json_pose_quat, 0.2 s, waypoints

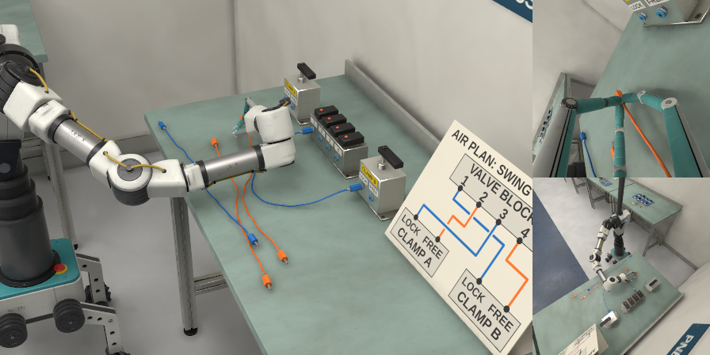R 645 -265 924, 5 89 -45, -2 -45 -89, 2, tips 0 -5 198, 8 2 199, -9 2 199. Base. Camera 63 -1983 1947, 29 78 -56, 93 -36 -1
{"arm": {"position": [0.645, -0.265, 0.924], "rotation": [0.524, -0.852, 0.020, -0.014], "gripper": 0.002, "thumb": [0.000, -0.005, 0.198], "index": [0.008, 0.002, 0.199], "middle": [-0.009, 0.002, 0.199]}, "base": [0.000, 0.000, 0.000]}

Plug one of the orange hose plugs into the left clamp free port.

{"arm": {"position": [0.644, -0.265, 0.931], "rotation": [0.524, -0.851, 0.020, -0.014], "gripper": 0.000, "thumb": [0.000, -0.004, 0.197], "index": [-0.001, -0.001, 0.196], "middle": [0.000, -0.002, 0.196]}}
